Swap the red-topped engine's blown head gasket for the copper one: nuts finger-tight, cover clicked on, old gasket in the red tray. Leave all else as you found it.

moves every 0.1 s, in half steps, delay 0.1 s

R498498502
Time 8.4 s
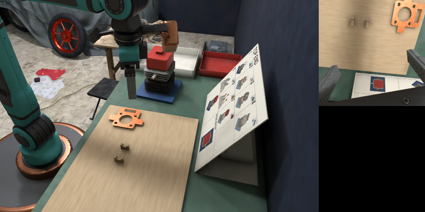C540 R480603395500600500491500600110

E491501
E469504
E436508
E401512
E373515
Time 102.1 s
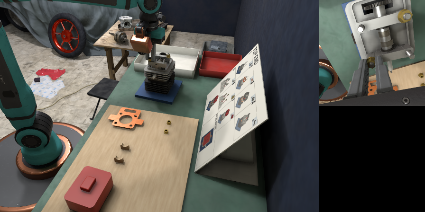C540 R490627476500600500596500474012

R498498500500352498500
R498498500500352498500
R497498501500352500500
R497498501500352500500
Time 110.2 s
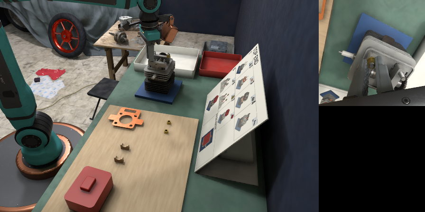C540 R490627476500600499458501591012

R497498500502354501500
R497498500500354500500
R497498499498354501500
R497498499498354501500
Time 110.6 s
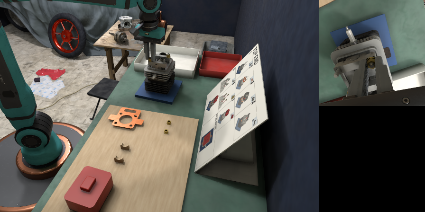C540 R490627476501600500402501522012

R498498500498354502500
R498498500500354502500
R498498499499354502500
R498496499500354500500
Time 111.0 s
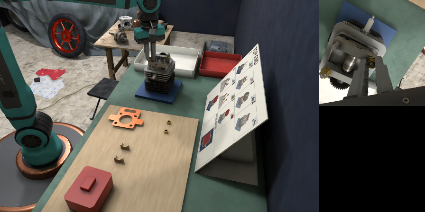C540 R490627476500600500417500444012

R497498500500362500500
R497498500500376500500
R497498499498414501500
R497498499498452501500
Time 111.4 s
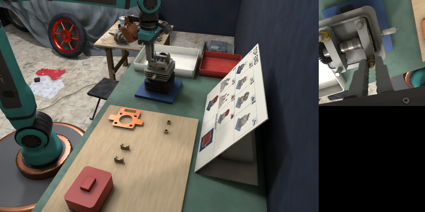C540 R490627476500600500470500405012

hold
R498498500500494500500
hold
hold
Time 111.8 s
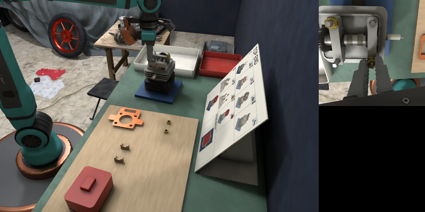C540 R490627476500600500491500400012

hold
R498498500500500500514
R498498500500500500509
hold
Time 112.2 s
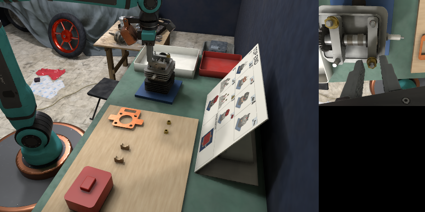C540 R490627476500600500491500400025

hold
R498496498500520500500
R498496498500564500500
R498498500500606500500
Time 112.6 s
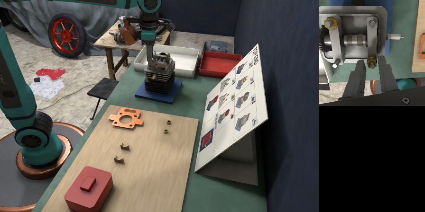C540 R490627476500600500481500402021

R498498500500632498500
R498498501500642500500
R497498499500646500500
R499498499501646499500
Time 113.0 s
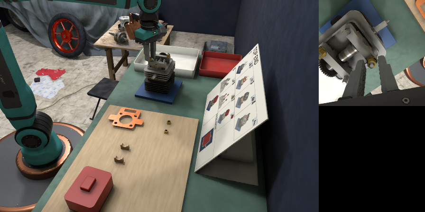C540 R490627476500600500425500433021

R498498499501646498500
R498498499501646498500
R498498500500646500500
R498498500500646500500
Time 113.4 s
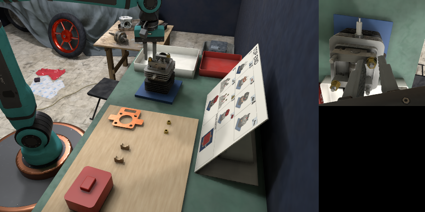C540 R490627476500600500400500508021

R498498500500646500500
R497496499499646498500
R497496499499646498500
R497498500501646499500
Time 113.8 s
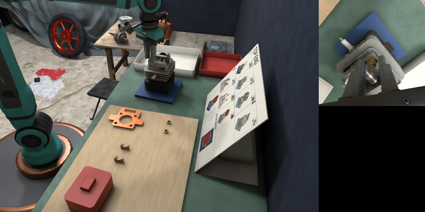C540 R490627476500600500438500578021

R497498501501646498500
R498498499500646500500
R498498500500646500500
R500498500500646500500
